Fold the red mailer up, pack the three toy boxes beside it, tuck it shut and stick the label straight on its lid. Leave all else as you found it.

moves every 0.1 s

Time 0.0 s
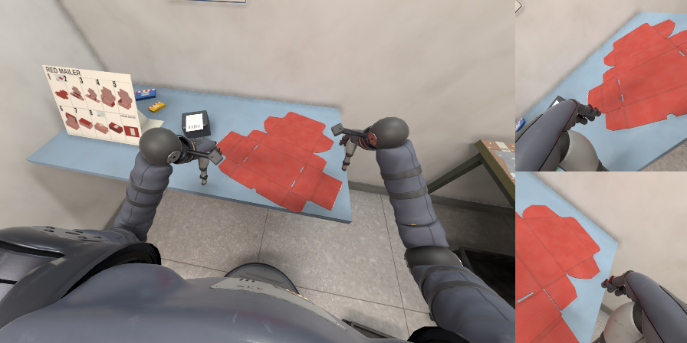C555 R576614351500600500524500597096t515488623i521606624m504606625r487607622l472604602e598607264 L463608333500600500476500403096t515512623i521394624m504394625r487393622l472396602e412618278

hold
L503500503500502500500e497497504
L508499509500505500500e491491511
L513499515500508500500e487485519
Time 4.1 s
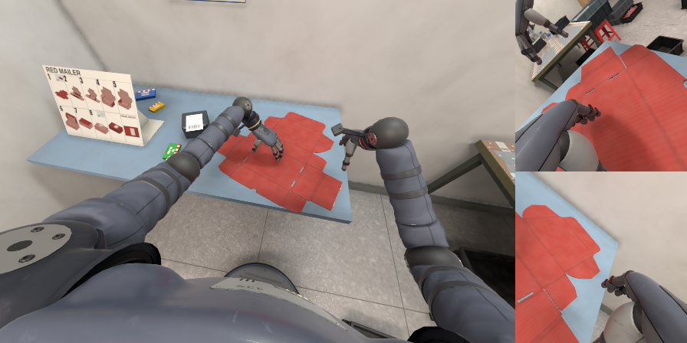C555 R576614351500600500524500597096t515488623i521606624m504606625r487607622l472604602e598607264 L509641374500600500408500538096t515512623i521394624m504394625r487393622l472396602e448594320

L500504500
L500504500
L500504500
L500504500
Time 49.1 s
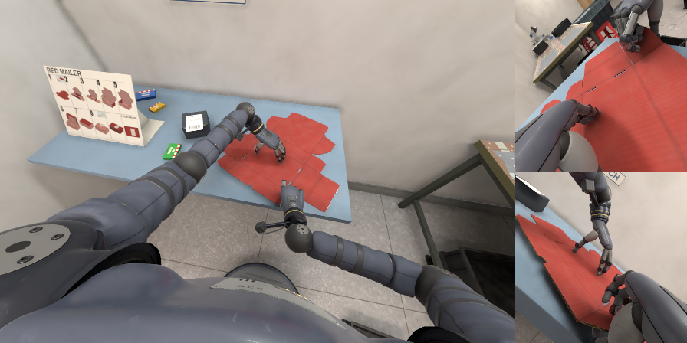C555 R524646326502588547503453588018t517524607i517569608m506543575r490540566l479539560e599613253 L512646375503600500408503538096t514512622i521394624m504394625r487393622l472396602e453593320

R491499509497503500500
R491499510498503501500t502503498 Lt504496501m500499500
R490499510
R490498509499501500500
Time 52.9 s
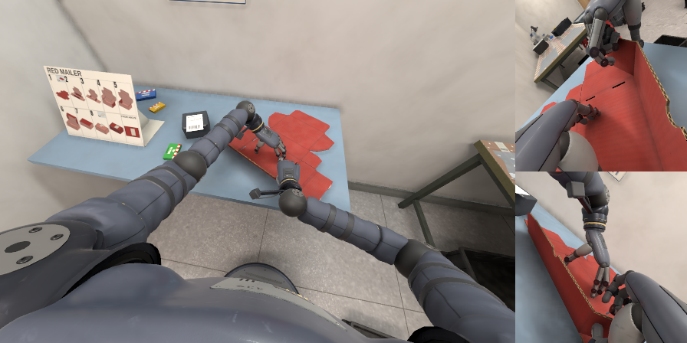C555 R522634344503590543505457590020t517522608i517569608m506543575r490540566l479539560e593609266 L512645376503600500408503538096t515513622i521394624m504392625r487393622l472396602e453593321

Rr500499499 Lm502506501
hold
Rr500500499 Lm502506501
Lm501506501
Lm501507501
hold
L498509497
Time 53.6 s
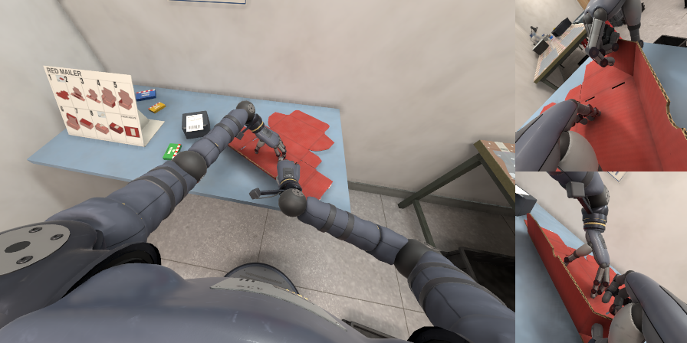C555 R522634344503590543505456590019t517522608i517569608m506543575r490540566l479539560e593609266 L512645376503600500408503538096t515513622i521394624m504394625r487393622l472396602e453593321

R500496504 L498509497
Lm501506502
hold
Rt502511495
hold
Rr500501500
Lm501505501
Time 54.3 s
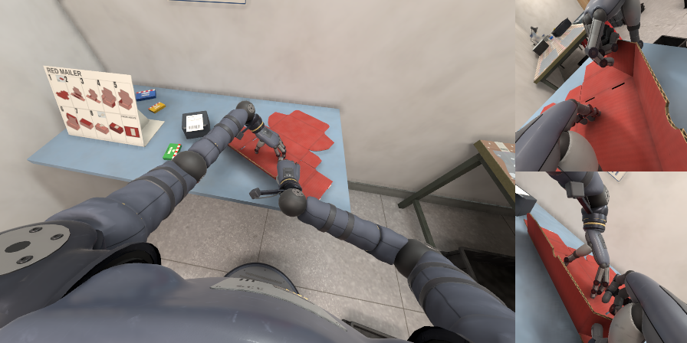C555 R522634344503590544505456590019t517522608i517569608m506543575r490540566l479539560e593609266 L512645376503600500408503538096t515512622i521394624m504394625r487393622l472396602e453593321

hold
hold
Rr500499500
Lm501504501
hold
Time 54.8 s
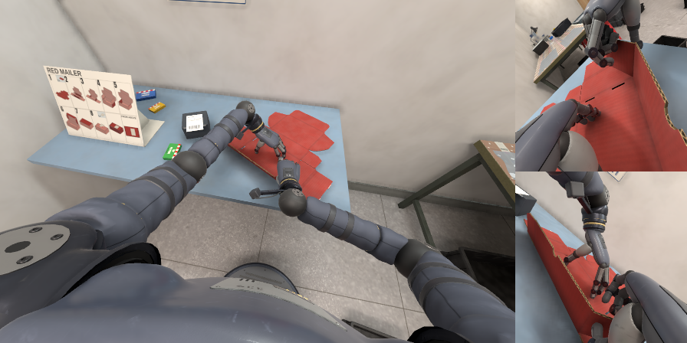C555 R522634344503590544505456590019t517522607i517569608m506543575r490541566l479539560e593609266 L512645376503600500408503539096t515512622i521394624m504394625r487393622l472396602e453593321

Rt501511495
Lt504495501
hold
Lm501503501
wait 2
Rr499499499 Lm502502501
hold
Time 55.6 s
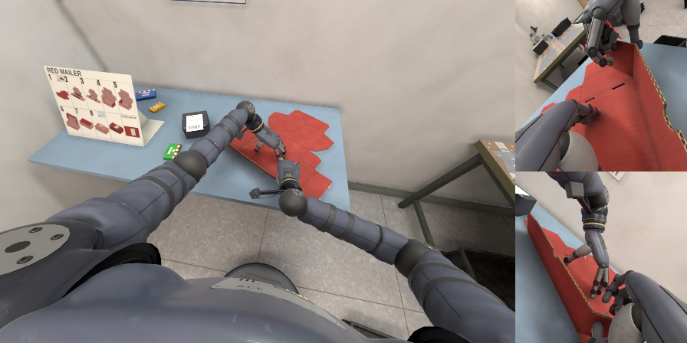C555 R522634344503590544505456590018t517523607i517569608m506543575r490540566l479539560e593609266 L512645376503600500408503538096t515512622i521394624m504395625r487393622l472396602e453593321

Rt501511496
Rr500499499
hold
Lm502502501
Rr501500499
hold
Lm502501501
hold
hold
Rt501511495
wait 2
Rr500499499 Lm502500500
hold
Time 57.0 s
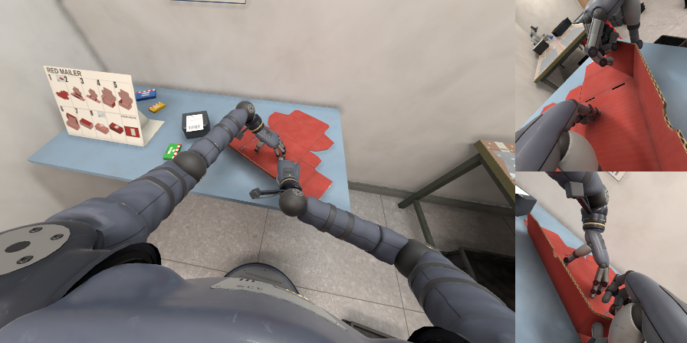C555 R522634344503590544505456590018t517523607i517569608m506543575r490540566l479539560e593609266 L512645376503600500408503538096t515511622i521394624m504394626r487393622l472396602e453593320

hold
hold
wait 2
R498498501
R496499499r499500499
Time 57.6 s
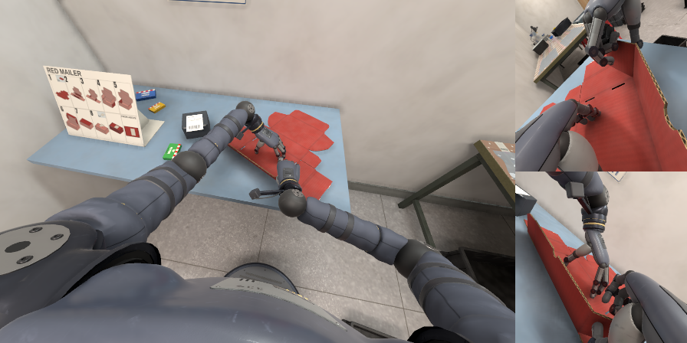C555 R521635343503590544505456590018t517523607i517569608m506543575r490540566l479539560e593610266 L512645376503600500408503538096t515511622i521394624m504394625r487393622l472396602e453593320

R494501496
R492502494
R490501493 Lm501500500
R489500492 L500507497
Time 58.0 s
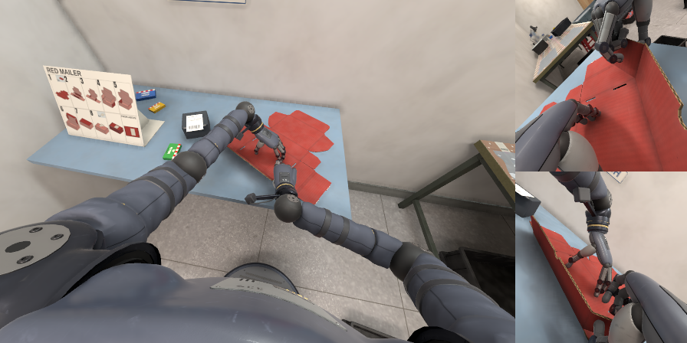C555 R518636340503590544505456590015t517527605i517569608m506543575r489540566l479539560e591611265 L512645375503600500408503538096t516511622i521394624m506395625r487393622l472396602e453593320

R488499490500503500500e489505502 L500508497m500499500
R487497490500505500500t502506498r501500500 Lm499498500
R487496492500505500500t501503499
R487496493499505501500t501501500 L500507498
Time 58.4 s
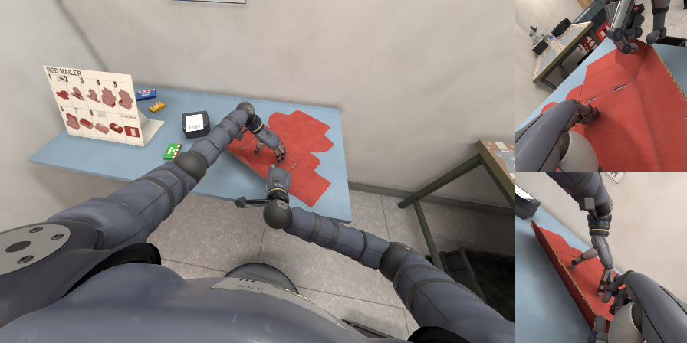C555 R513635336505590544511456589010t518531604i517569608m506543575r490540566l479539560e585614266 L512646375503600500408503538096t517510622i521394624m505395625r487393622l472396602e453593320

R487495494498506501500t501499500 L500508499t502497501m499497500
R487493496497507500500t500495502
R487491497496507500500t499493502
R487490499496507501500 Lm498497500
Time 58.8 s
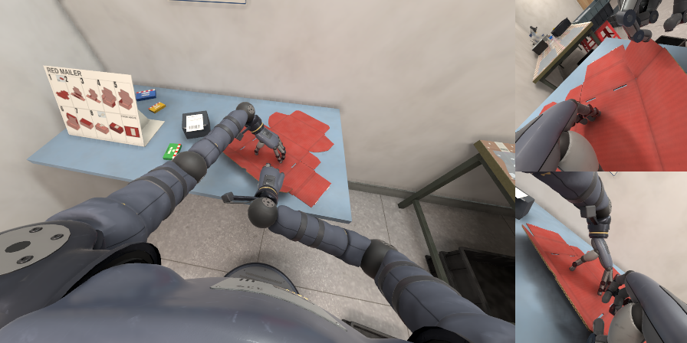C555 R508631334508592539520460589015t518526605i517569608m506543575r490540566l479539560e575616268 L512646375503600500408503539096t517511622i521394624m505394625r487393622l472396602e453593320

R487491501497507501500t499497501 Lm498497500
R488492504497507500500
R488494506497507500500
R488496509498507501500e478495512 Lt501496501m499497501
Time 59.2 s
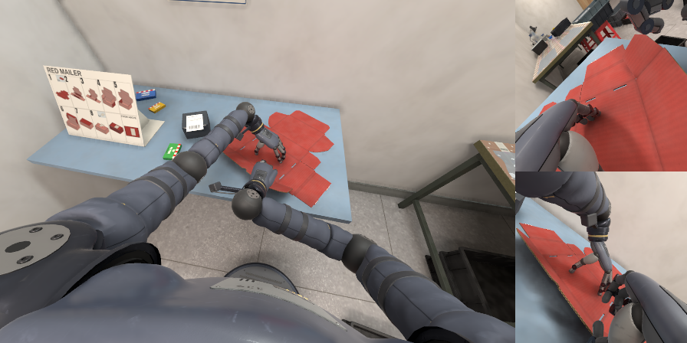C555 R502628335511593534530464588017t517525606i517569608m506543575r490540566l479539560e564616271 L512646375503600500408503539096t517511622i521394624m504393625r487393622l472396602e453593320

R489497510499506501500e483491516
R491497511499506500500e487487518
R493497511499505500500e489488516 Lt501497501m499498500
R495499509499503501500
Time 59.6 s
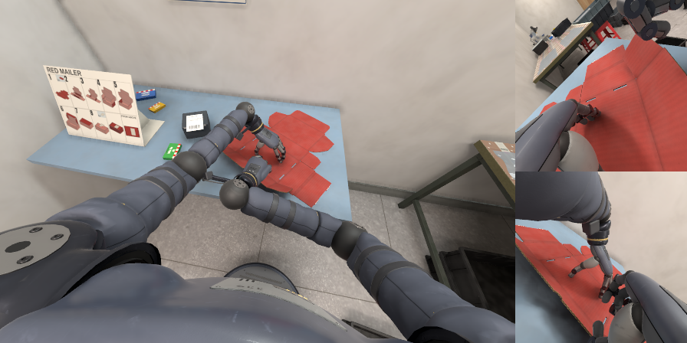C555 R499626339514594532537465586017t517525606i517569608m506543575r490540566l479539560e558611278 L512645375503600500408503539096t517510623i521394624m504393626r487393622l472396602e453593320

R497500505e496495506
hold
Lt500497501m499499500
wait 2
Lm500499499
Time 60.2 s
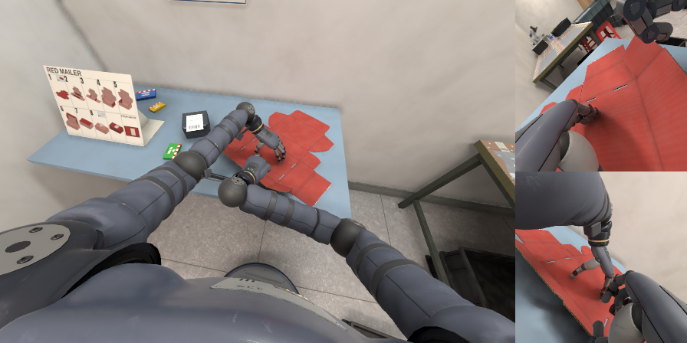C555 R498626340513594532537465586017t517525606i517569608m506543575r490540566l479539560e557610279 L512646375503600500408503538096t517510623i521394624m504393626r487393622l472396602e453593320

L500508499
Lt500497500m500500499
hold
hold
Lm500500501
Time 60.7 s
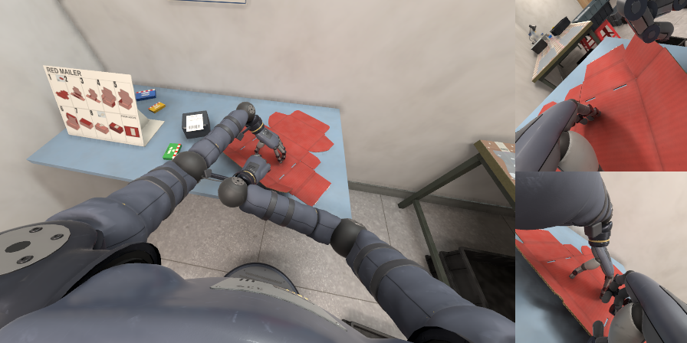C555 R498626340513594532537465586017t517525606i517569608m506543575r490540566l479539560e557610279 L512646375502600500408502538096t517511622i521394624m504392624r487393622l472396602e453593320

hold
Lm500501502
hold
L500508498t499497501
Lm500502501
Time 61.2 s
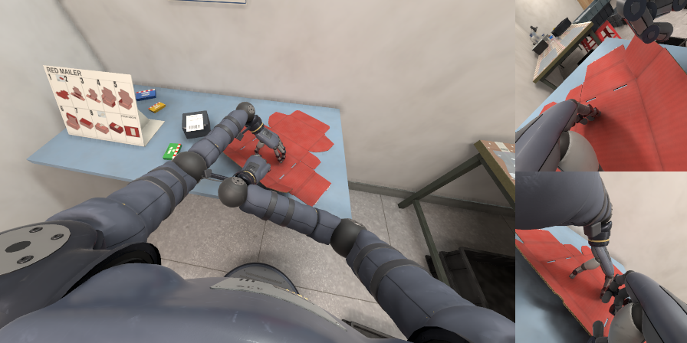C555 R498626340513594532537465586017t517525606i517569608m506543575r490540566l479539560e557610279 L512646375503600500408503538096t517511622i521394624m504393626r487393622l472396602e453593320

hold
hold
Lm500501500
hold
hold
Lt499496501
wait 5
Lt498496501m501501501
hold
hold
R504499501499501502500e504497503 L499505499
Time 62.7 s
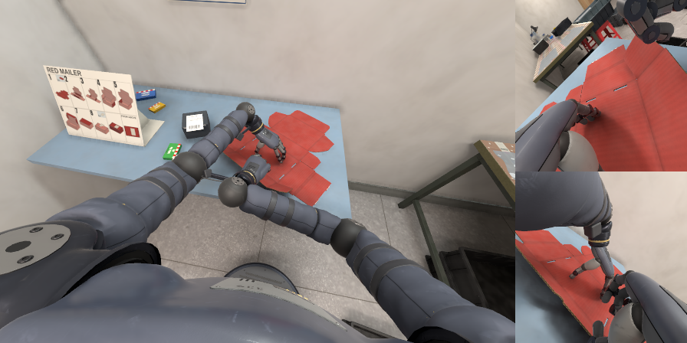C555 R498626340513594532538466586017t517525606i517569608m506543575r490540566l479539560e557610279 L512646375503600500408503538096t516511623i521394624m504394625r487393622l472396602e453594320

R510495500499503505500e512494506 L498502499499499501500
R518490499498504508500 L499498499499498500500t498496500
R523486498497504511500 L499494500499498500500t499497500
R527485496497505514500e524504492 L500491500
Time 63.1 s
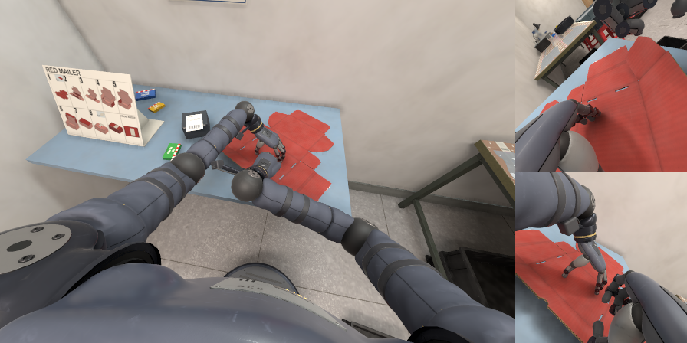C555 R505622338502596528546474585017t517525606i517569608m506543575r490540566l479539560e564610279 L512644375503600499407503536096t514507623i521394624m505394626r487393622l472396602e451594319

R530486496497506515500 L500490500500499500500t501503501m500500499
R531491497497507515500 L500490500500498500500t501504500
R530496497497507515500 L500490500499498500500t501503500
R529499497497506515500 L501491500499498500500t501502500
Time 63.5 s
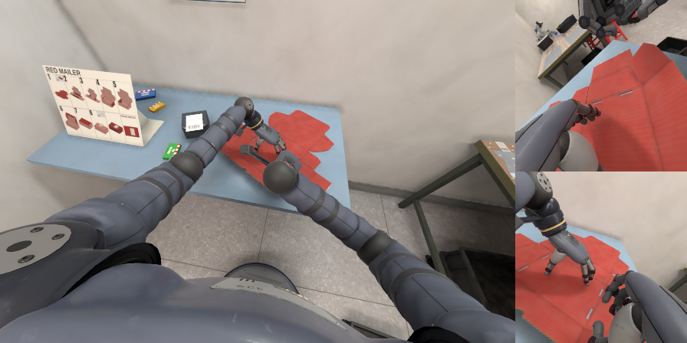C555 R518618337482595525559490580017t517525606i517569608m506543575r490540566l479539560e574613273 L512640375503600498406503533096t515511623i521394624m505394625r487393622l472396602e450594320

R528499497497506516500e522507479 L501491500500498500500t500502500
R529500497497507516500 L500492499500497500500
R529500497497507515500 L499494497500497500500
R528500498497506515500 L499495496500495500500
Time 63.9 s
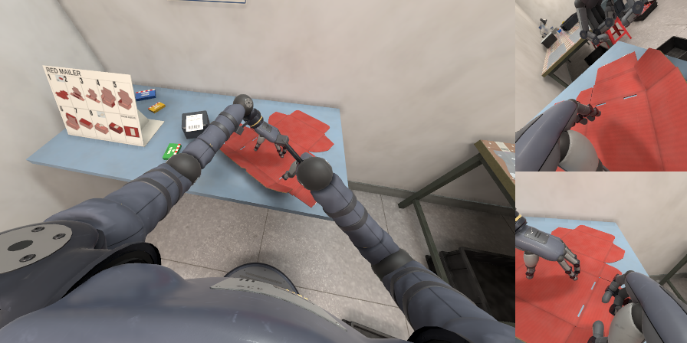C555 R529618336463590523566508574017t517525606i517569608m506543575r490540566l479539560e582616263 L512637374503600498404503529096t515513623i521394624m505394625r487393622l472396602e448595319

R528500499497506515500 L498492496500493500500
R528502499497506516500 L498490496500491501500
R528502498497507516500e515503477 L498491495500490501500
R529502498497507515500 L499491494500490501500
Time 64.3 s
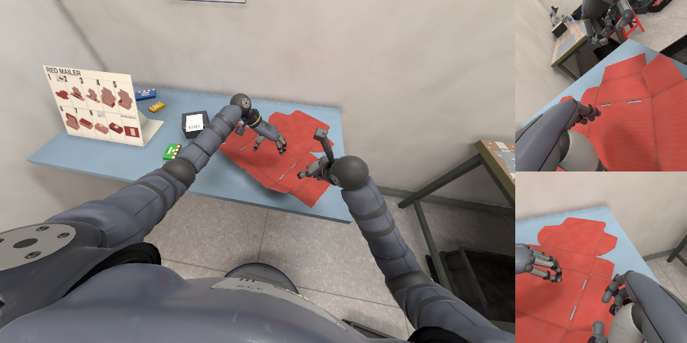C555 R540618335445580523569528567017t517525606i517569608m506543575r490540566l479539560e589618254 L511633372502600499401502516096t515512623i521394624m505394625r487393622l472396602e444598317

R529502498497506515500 L499492493500491500500
R529502498497506516500 L498492494500491500500
R528501499497506516500 L498493494500490501500
R528501500497506515500 L498493494500490501500
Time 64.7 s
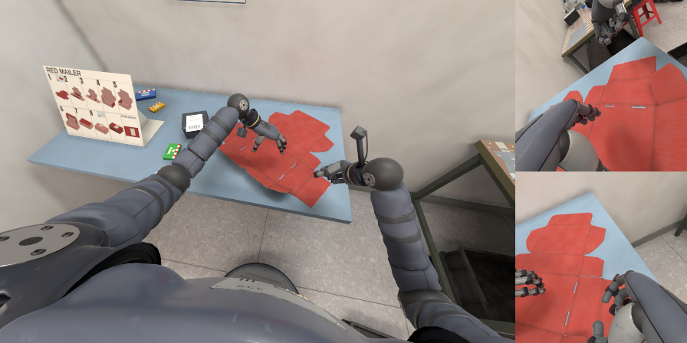C555 R552618335430566526566547559017t517525606i517569608m506543575r490540566l479539560e593619245 L510630370501600499400501502096t515512623i521394624m505394625r487393622l472396602e440601314

R528501501497507515500 L498495493500490501500
R528502500497507515500 L498496494500490501500
R528503500497506515500 L498496494500491501500
R529503500497506516500 L498497494500491500500
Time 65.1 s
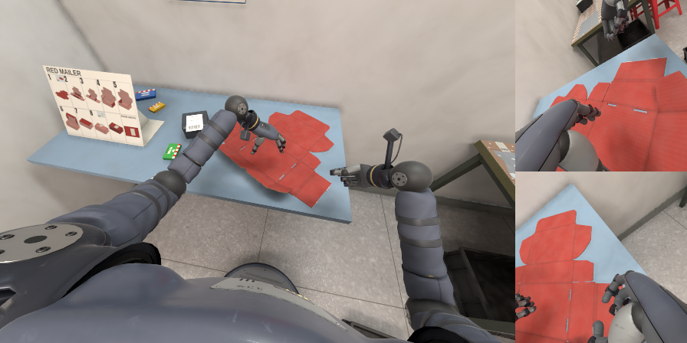C555 R564619335419550530558563551017t517525606i517569608m506543575r490540566l479539560e595620239 L509628367500600499401500487096t515512623i521394624m505394625r487393622l472396602e437604311

R530502501497506516500 L498498494500490500500
R530502501497506515500 L498499493500490501500
R530503502497507515500 L499499493500490500500
R530506501496507515500 L499500493500490500500
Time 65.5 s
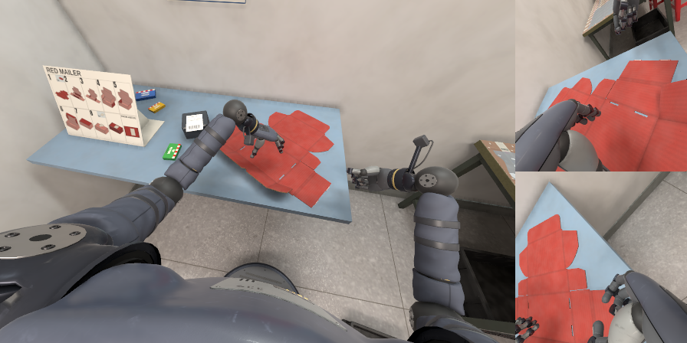C555 R577619336413532536546578543017t517525606i517569608m506543575r490540566l479539560e596620236 L509627364500600499404500472096t515512623i521394624m505394625r487393622l472396602e434607308

R530507500497506516500 L499500493500490500500
R530507501497506516500 L499501493500491500500
R530507502497507515500 L499501493500491500500
R530507502497507515500 L498501493500490500500
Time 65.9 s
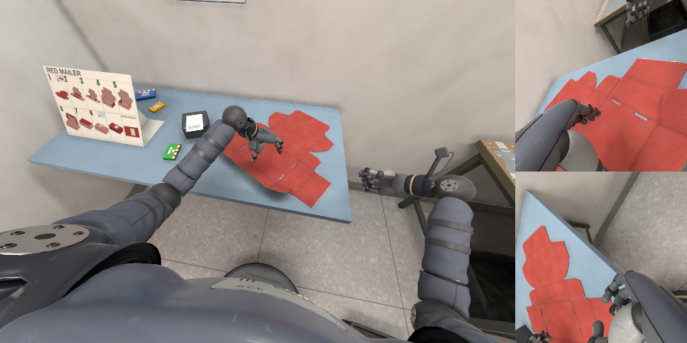C555 R589621337411513544530589535017t517525606i517569608m506543575r490540566l479539560e596619235 L508627361500600499409500459096t515512623i521394624m505394625r487393622l472396602e433610304

R530509502497506515500 L498501493500490500500
R530510503497506515500 L499501492500490501500
R530511504497506515500 L499501492500491501500
R531511504497507516500 L499502492499491500500
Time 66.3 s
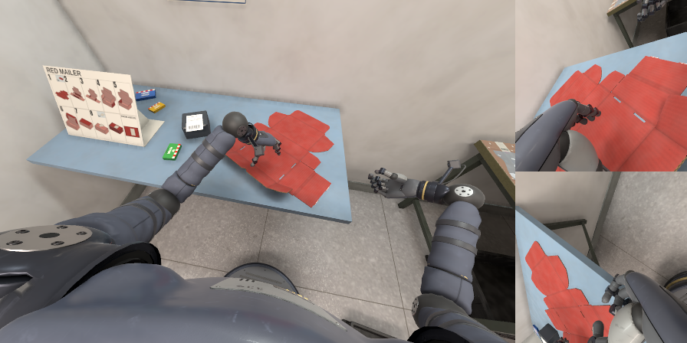C555 R603625339414495551511595529017t517525606i517569608m506543575r490540566l479539560e598618239 L508628358500600499416499446096t515512623i521394624m505394625r487393622l472396602e432612301

R531511504496507516500 L499503492499490500500
R531511505496506515500 L499503492500490500500
R530512505497506515500 L499504492500490500500
R529512504497507514500 L499504492500491500500
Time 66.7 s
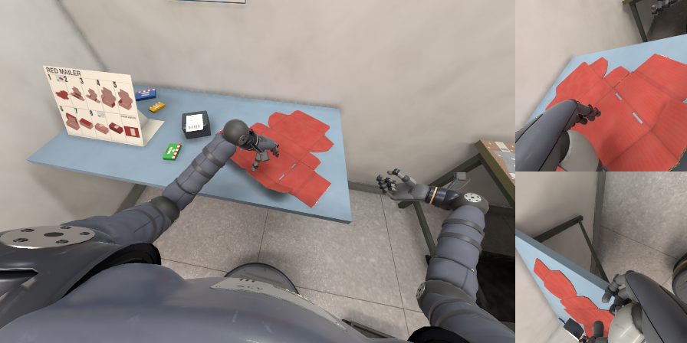C555 R616629341423478559491597524017t517525606i517569608m506543575r490540566l479539560e601614245 L507630355500600499425499434096t515512623i521394624m505394625r487393622l472396602e432615297

R528511504497506513500 L499503493500492500500
R524508503498505511500 L499503494500493500500
R518507503498504509500 L499503495500494501500
R510505502498502505500
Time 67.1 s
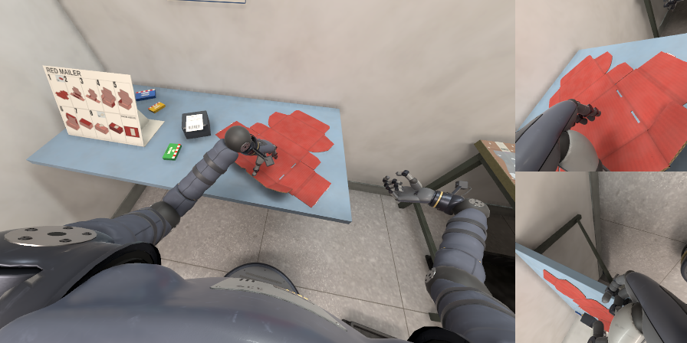C555 R626633343431469565478595522017t517525606i517569608m506543575r490540566l479539560e605609251 L507631352500600499432499427096t515512623i521394624m505394625r487393622l472396602e432617294

R503501501499501502500 L500501499500499500500
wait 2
R500500500
hold
Lt501499500i500499500m499499500
